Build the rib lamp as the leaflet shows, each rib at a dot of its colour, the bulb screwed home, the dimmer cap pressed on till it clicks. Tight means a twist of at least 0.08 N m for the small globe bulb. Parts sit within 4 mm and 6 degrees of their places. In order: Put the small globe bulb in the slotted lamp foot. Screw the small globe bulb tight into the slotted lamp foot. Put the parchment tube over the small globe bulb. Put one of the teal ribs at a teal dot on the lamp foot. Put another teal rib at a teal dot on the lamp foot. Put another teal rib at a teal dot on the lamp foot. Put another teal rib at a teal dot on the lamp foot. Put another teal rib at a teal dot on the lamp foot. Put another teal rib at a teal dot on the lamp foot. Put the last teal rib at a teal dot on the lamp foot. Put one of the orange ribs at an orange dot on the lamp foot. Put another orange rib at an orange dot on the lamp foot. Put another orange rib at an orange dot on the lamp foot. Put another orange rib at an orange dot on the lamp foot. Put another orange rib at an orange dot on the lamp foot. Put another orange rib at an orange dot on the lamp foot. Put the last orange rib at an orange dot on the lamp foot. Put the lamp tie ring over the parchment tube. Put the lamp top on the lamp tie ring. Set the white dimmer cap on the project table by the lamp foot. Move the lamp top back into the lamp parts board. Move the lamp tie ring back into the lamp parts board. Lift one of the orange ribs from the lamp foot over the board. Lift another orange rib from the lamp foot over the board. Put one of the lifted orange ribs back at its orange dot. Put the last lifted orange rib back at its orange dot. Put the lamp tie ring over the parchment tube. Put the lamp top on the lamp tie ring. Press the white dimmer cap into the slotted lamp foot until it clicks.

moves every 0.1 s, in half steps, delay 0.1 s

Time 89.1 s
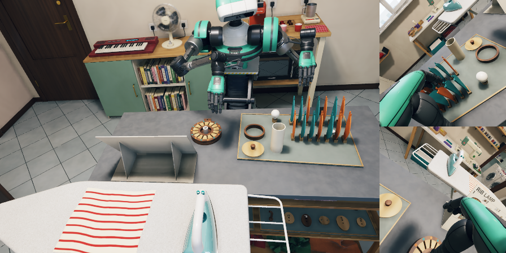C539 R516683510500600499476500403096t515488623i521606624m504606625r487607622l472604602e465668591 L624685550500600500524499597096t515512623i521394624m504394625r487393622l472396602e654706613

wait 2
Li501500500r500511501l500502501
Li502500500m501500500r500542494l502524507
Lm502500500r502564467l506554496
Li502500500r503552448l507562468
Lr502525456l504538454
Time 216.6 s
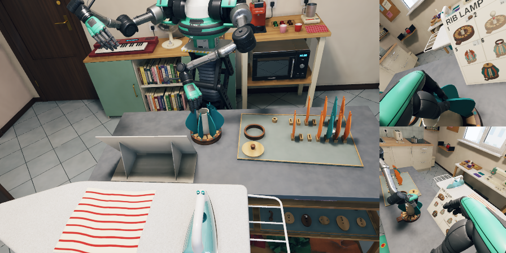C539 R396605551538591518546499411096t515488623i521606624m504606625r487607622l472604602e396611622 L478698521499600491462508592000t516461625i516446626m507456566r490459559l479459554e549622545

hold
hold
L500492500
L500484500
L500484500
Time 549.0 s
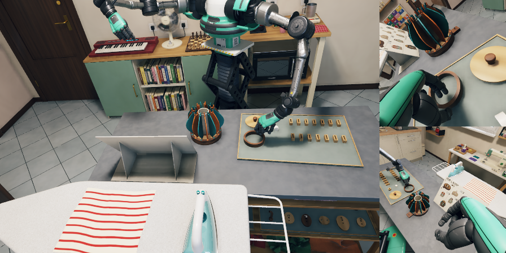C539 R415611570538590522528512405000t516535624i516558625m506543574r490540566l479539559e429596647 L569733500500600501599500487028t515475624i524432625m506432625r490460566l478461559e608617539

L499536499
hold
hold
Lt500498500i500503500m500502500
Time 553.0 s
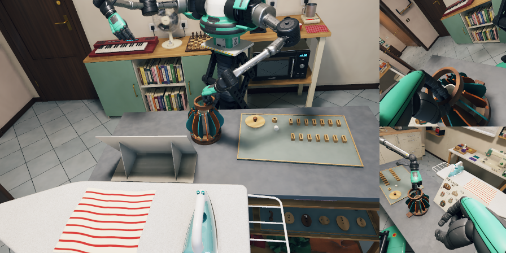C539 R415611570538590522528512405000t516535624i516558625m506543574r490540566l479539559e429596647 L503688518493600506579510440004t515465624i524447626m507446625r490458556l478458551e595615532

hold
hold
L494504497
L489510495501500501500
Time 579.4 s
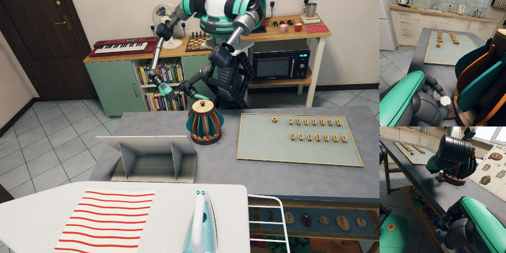C539 R447735609539592501543483411000t516535624i516558625m506543574r490540566l479539559e437653697 L496733555506574432400502494008t516469624i516437625m506455563r490457556l478458551e521646559

hold
hold
hold
hold
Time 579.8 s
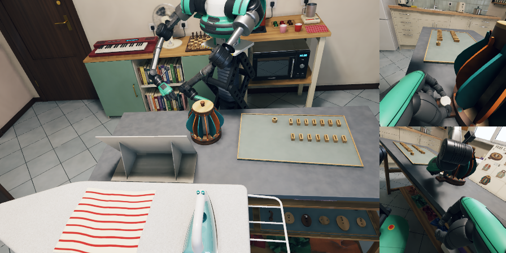C539 R447735608539592501543483411000t516535624i516558625m506543574r490540566l479539559e437653697 L496735554506575434400502494008t516469624i516437625m506455563r490457556l478458551e521646559

L501502499
L503504500
L501508501
L501508501
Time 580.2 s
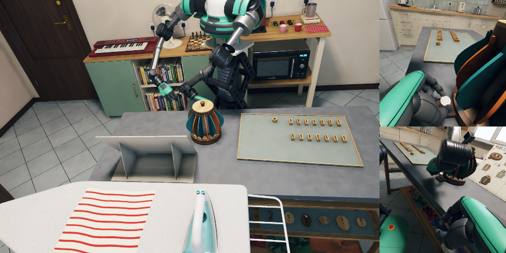C539 R447735608539592501543483411000t516535624i516558625m506543574r490540566l479539559e437653697 L496735554506575434400502494008t516469624i516437625m506455563r490457556l478458551e521647559

L500508500
L500506500
hold
hold
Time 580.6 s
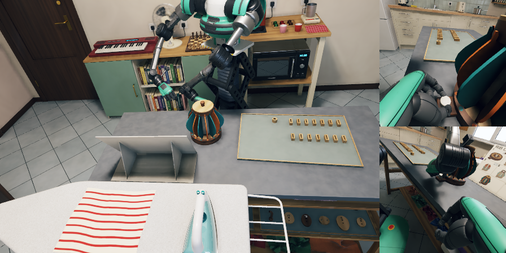C539 R447735608539592501543483411000t516535624i516558625m506543574r490540566l479539559e437653697 L496737554506575434400502494008t516469624i516437625m506455563r490457556l478458551e521648560

hold
L500506500t503475491i504524491m500500501r500500501l500500501
L500512500t505463482i507536482
L500514500t505461480i507538480
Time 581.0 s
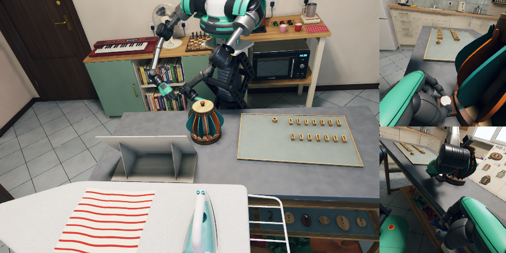C539 R447735608539592501543483411000t516535624i516558625m506543574r490540566l479539559e437653697 L496738554506575434400502494008t517469624i518437625m506455563r490457556l478458551e521648561

L499516499i506538479r500500499l501500500
Lt503462480m500500499
L501514499
Ll500500499
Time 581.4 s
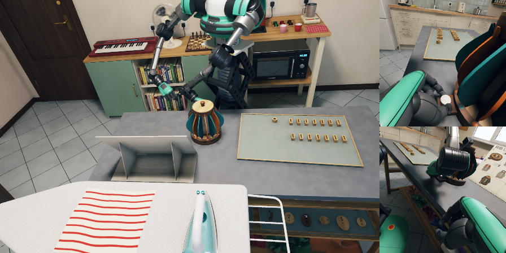C539 R447734609539592501543483411000t516535624i516558625m506543574r490540566l479539559e437653696 L496738554506574433400503494007t518467623i516436625m506455563r490457556l478458551e521649562

hold
Lt501465483i507537481
L503504497t499473489i506530487r500499500
L503498497t497479492i504525490
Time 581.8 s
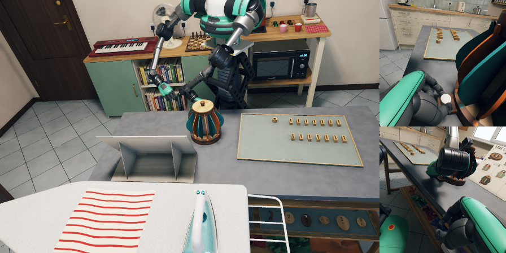C539 R447735609539592501543483411000t516535624i516558625m506543574r490540566l479539559e437653696 L495739555506575434400502494006t520467623i515436625m506455563r490457556l478458551e521649563

L503492497501498499500t497482494i504522493
L503488497t497484495i504519494
L501490499t497491498i502512497
Lt499490497i501511497
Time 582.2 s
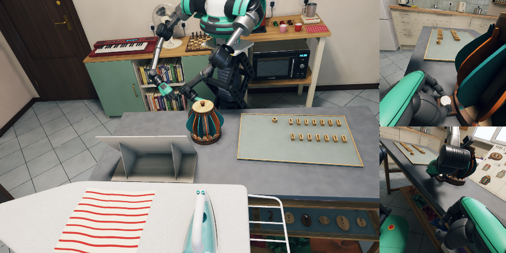C539 R447735608539592501543483411000t516535624i516558625m506543574r490540566l479539559e437653697 L496737554507575435400503493009t516469624i516437625m506455563r490457556l478458551e521648561

Lt501489497
Lt502487496
Li502512496
Li502511496
Lt503488496
Li502511497
hold
hold
Lt502489497i501511497
hold
Lt503489497
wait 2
Lt502492498i501507498
Lt500498500i500502500
Lt500501500i500499500
Lt500501500i500499500
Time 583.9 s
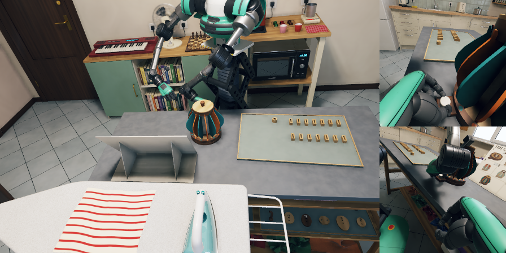C539 R447735608539592501543483411000t516535624i516558625m506543574r490540566l479539559e437653697 L496737554507575434400503493010t516470624i515435626m506455563r490457556l478458551e521648561

Lt500502500i500498500
Lt500502500i500498500
Lt500505500i500496500m500500502r500501502l500501501
Lm500501505r500502503l500502504
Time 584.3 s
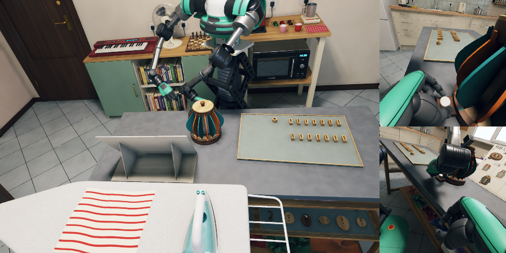C539 R447735608539592501543483411000t516535624i516558625m506543574r490540566l479539559e437653697 L496737554507575434400503493014t516473624i515432626m506455563r490457556l478458551e521648561

Lt499504500m500500506r500502507l501502506
Li500499500m500500506r500501504l501500504
L500496503m500499504l501500502
L503478508m500500502r500500502l500500502
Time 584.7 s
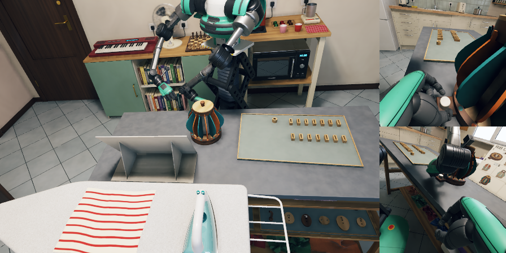C539 R447735608539592501543483411000t516535624i516558625m506543574r490540566l479539559e437653697 L496737554507575434400503493019t515477624i515430626m506455570r490459562l478460556e521648561

L510460515t500503500i500497500m500500502
L529446522504500501500t500504500i500496500r500500502
L549438524508500500500t500502500i500498500m500500502r500500502l500500502
L566434524511498500500t500507500i500494500e532452437
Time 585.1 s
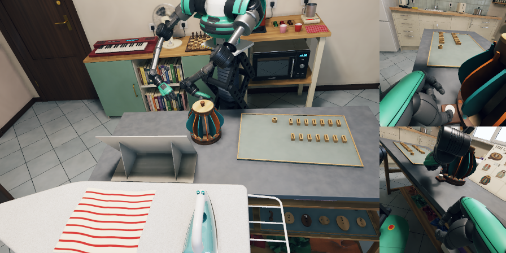C539 R447735608539592501543483411000t516535624i516558625m506543574r490540566l479539559e437653697 L501727559506577437400502494024t515480624i515427626m506455572r490459564l478460558e525642552

L573438522511498500500t500503500i500498500l501500501e531448441
L566446518510498498500t500507500i500493500m500501501r500501501e530456454
L550458514508498497500t500508500i500492500m500501502l501501501e522466468
L528476508504498498500e510476484
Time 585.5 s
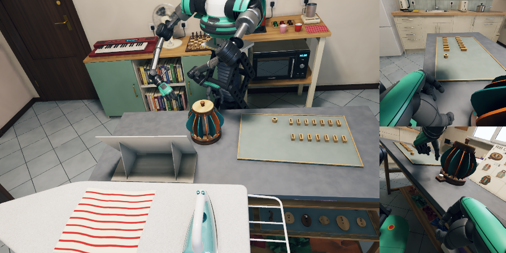C539 R447734608539592501543483411000t516535624i516558625m506543574r490540566l479539559e437653697 L513715563505582442400502494033t515486624i515420626m507456574r490460566l479461559e531633542

hold
hold
hold
hold
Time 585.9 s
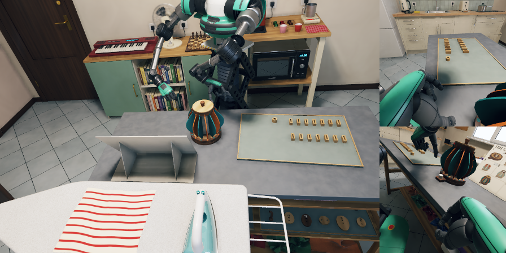C539 R447735608539592501543483411000t516535624i516558625m506543574r490540566l479539559e437653696 L514715563506582443400502493040t515491624i515416626m506456574r490460566l479461560e531631542

hold
hold
hold
hold
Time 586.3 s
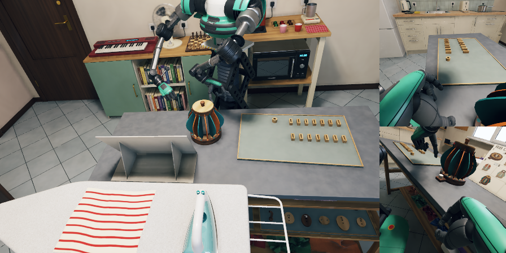C539 R447735608539592501543483411000t516535624i516558625m506543574r490540566l479539559e437653696 L515715563506582443400503493040t515491624i515416626m506456574r490460566l479461560e531631542

hold
hold
hold
hold
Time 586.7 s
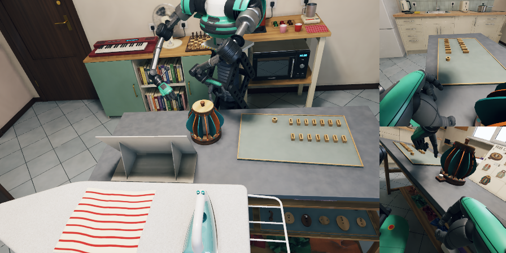C539 R447735608539592501543483411000t516535624i516558625m506543574r490540566l479539559e437653696 L514715563506582443400503493040t515491624i515416626m506456574r490460566l479461560e531631542

done
